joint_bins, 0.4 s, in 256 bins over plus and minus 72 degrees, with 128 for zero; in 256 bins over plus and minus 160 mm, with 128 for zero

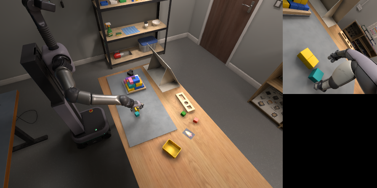R joints 114 88 46 79 -71 -36 -23, 464 -501 904, -1 0 -100, 100 6 -1, 67, tips 12 -1 105, 20 79 105, 6 79 105, -8 34 55. Torso joints 813. Base. Camera 248 -1102 1820, 26 60 -76, 91 -41 -1

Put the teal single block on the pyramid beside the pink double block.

128 127 127 126 132 128 123 212 128 128 128 128 128 128 128 128 128 128 128 128 128 128 128 128
